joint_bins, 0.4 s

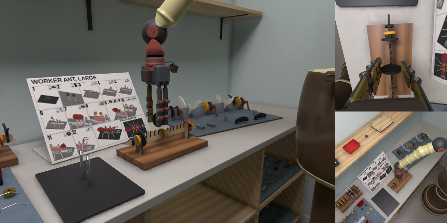R joints -63 35 36 69 0 40 -47, 327 588 131, 0 0 -100, 94 34 -1, 48. Torso joints 352. Base. Camera -431 849 338, 90 -36 -23, -37 -93 0

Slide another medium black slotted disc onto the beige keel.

128 130 128 127 128 127 128 84 128 128 128 128
